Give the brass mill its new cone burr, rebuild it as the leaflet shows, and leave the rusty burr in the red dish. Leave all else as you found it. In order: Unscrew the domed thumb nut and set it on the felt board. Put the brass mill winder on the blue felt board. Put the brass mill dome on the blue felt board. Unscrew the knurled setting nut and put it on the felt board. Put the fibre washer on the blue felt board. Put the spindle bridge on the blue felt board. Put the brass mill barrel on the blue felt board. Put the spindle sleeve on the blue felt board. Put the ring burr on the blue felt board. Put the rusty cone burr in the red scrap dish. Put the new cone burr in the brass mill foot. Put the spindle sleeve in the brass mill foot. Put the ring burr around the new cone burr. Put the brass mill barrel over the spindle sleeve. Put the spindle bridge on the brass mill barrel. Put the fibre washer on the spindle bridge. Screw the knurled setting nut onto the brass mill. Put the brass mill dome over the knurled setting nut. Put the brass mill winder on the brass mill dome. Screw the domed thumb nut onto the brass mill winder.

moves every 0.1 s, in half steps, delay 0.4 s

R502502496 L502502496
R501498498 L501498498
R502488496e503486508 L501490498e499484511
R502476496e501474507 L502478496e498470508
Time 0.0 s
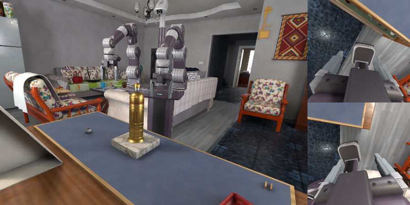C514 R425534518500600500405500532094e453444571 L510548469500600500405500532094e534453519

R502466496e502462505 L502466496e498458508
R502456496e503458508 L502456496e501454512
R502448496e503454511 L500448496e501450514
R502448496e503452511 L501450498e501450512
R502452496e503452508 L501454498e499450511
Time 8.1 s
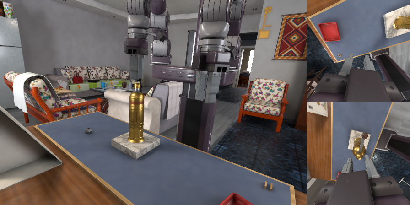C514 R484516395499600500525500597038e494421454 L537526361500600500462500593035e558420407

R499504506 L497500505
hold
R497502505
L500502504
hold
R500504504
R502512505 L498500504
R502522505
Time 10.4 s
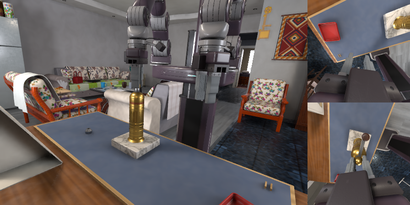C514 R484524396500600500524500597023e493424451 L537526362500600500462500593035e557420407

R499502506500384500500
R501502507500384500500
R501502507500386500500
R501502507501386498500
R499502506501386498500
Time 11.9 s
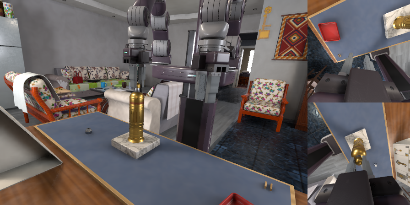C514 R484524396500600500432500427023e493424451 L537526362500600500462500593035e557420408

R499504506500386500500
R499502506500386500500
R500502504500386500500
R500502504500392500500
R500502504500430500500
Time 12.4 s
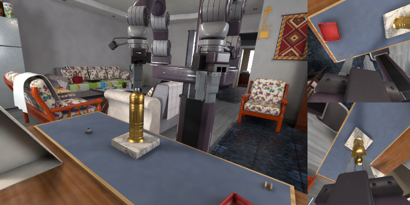C514 R484524396500600500537500407023e493424451 L537526362500600500462500593035e557420408

hold
R500502504500496500500
hold
R500502504500500500515
R500502504500502500500
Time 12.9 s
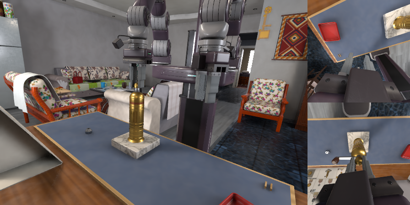C514 R484524396500600500589500454023e493424452 L537526362500600500462500593035e557420408

R500502504500512500500
R498502504500550500500
R498502504500590500500
R498502504500610500500
R498500504500614500500
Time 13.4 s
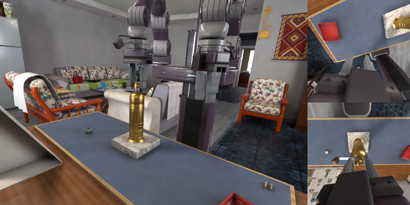C514 R484524396500600500588500453038e493424451 L537526362500600500462500593035e557420408

R498500504500612500500
R498500504500612500500
R500502504500614500500
R500502504500614500500
R500502504500614500500
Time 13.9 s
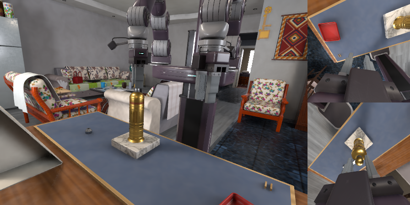C514 R484524396500600500524500403038e493424452 L537526362500600500462500593035e557420407

R498502504500614500500
R498502504500612500500
R500502504500612500500
R501502503500614500500
R501502503500614500500
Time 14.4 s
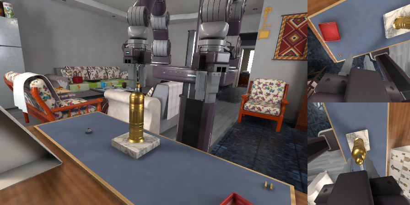C514 R484524396500600500423500437038e493424452 L537526362500600500462500593035e557420407

R498502504500614500500
R497500505498612499500
R497500505498612499500
R500502504500614500500e509500487 Le508506489
R501502503500614500500
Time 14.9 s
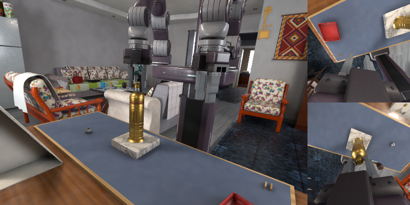C514 R484524396499600500403499523038e494425452 L537526362500600500462500593035e557420407

R501502503498614499500
R500502504498614499500
R498500504500614500500
R498500504500612500500
R500502504500614500500
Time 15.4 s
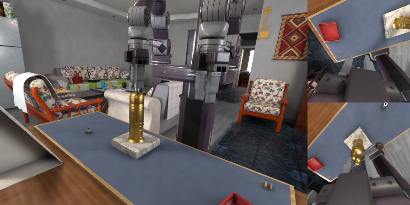C514 R484524396499600500469500595038e493424451 L537526362500600500462500593035e557420408

R500502504498614499500
R500502504498614499500
R498500504500614500500
R499502502500606500500
R499502502500566500500
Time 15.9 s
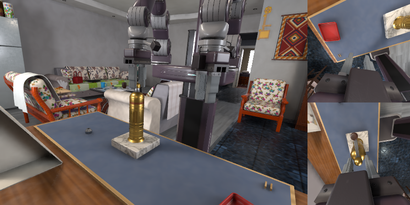C514 R485524396500600500573500569038e493424451 L537526362500600500462500593035e557420408

R500502504500526500500
hold
R498500504500500500477
hold
hold
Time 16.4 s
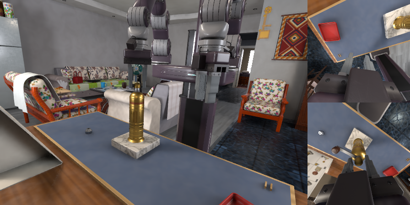C514 R485524396500600500600500504038e493424451 L537526362500600500462500593035e557420408

R501502503
R501502503500492500500
R501502503500454500500
R501502503500412500500
R501500503500388500500
